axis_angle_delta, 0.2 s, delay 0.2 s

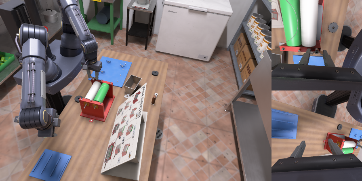R 354 -492 205, -15 40 -91, -31 85 42, 72. L 351 -97 159, 0 0 -100, -100 -1 0, 39. Base. Camera 766 -820 933, -13 67 -73, 96 27 8

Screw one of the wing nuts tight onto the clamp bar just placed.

right position: 0.0 0.0 0.0
left position: 0.0 -0.1 0.0; rotation: 0.06 0.06 -1.00 1.0; gripper: 5.2
base: 0.0 0.0 0.0
